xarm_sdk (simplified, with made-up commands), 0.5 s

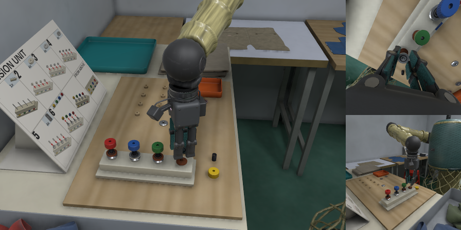R 620 295 903, 0 0 -100, 64 -77 0, 25. Base. Camera 374 843 1426, 36 -73 -58, -90 -44 0
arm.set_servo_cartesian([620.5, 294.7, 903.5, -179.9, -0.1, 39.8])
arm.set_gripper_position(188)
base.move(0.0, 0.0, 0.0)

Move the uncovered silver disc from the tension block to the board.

arm.set_servo_cartesian([593.7, 299.0, 943.6, -180.0, 0.0, 39.8])
arm.set_gripper_position(143)
base.move(0.2, 0.0, 0.0)
